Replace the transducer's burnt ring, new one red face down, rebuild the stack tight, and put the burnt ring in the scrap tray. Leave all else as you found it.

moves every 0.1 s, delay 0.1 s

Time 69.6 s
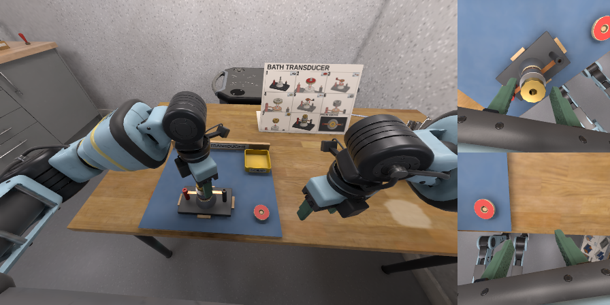C546 R554591288500600500598500521068e627541266 L484592307502600497545497411056e412563295

L500499501500549499500
L500500501501549499500
L500501500501535500500
L500500500500515500500
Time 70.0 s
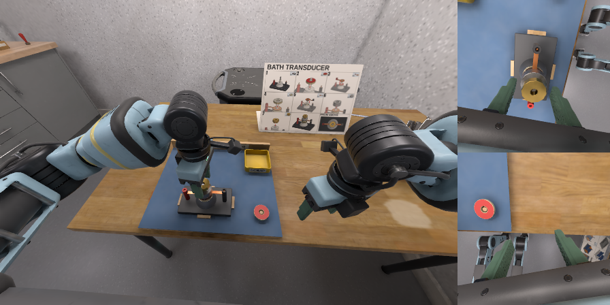C546 R554591288500600500598500521068e627541266 L484592307501600497473498404056e411561296

hold
hold
L499500500
hold
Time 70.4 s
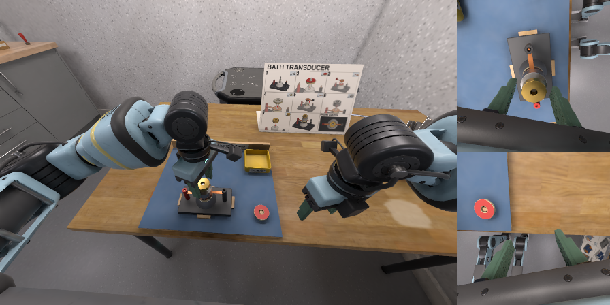C546 R554591288500600500598500521068e627541266 L484592307500600497460498408056e412561296

hold
L500500500500500500494
hold
L500500500500500500494
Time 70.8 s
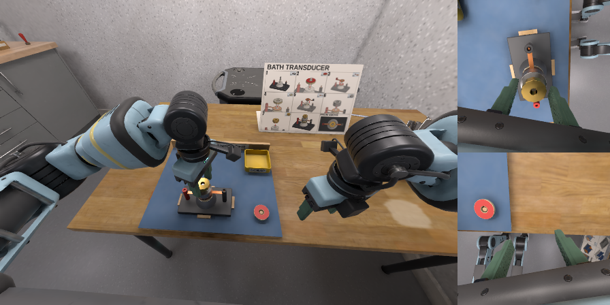C546 R554591288500600500598500521068e627541266 L483592307500600497460498408050e411561296

hold
L500500500500500500494
hold
L500500500500500500494
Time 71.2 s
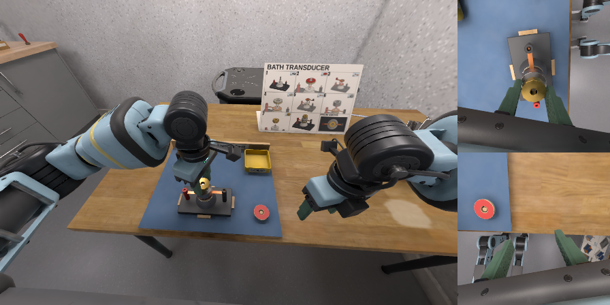C546 R554591288500600500598500521068e627541266 L483592307500600497460498408038e411561296

hold
hold
hold
L500500499500500500494
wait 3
L500500500500494500500
L500500499500474500500
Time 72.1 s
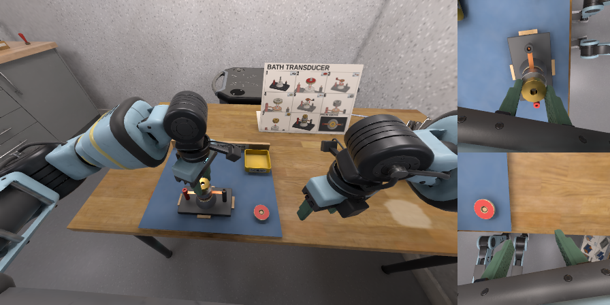C546 R547588287500600500598500520068e621538264 L478589306500600498460498409037e405559296

L500500500499456501500
L500500500499449501500
L500500500499448501500
L500500500499448501500
